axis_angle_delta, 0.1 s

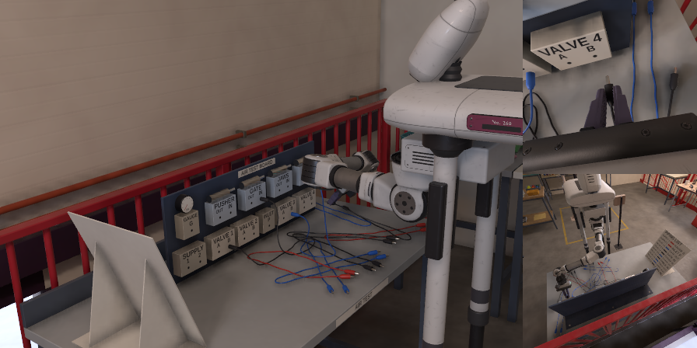R 765 -439 78, 65 -1 -76, -2 -100 0, 12. Base. Camera -361 1349 824, 61 -74 -29, -78 -62 -4

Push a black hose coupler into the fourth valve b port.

position: 2.0 1.6 -1.1; rotation: -0.13 0.16 0.98 1.2; gripper: 0.0
base: 0.0 0.0 0.0
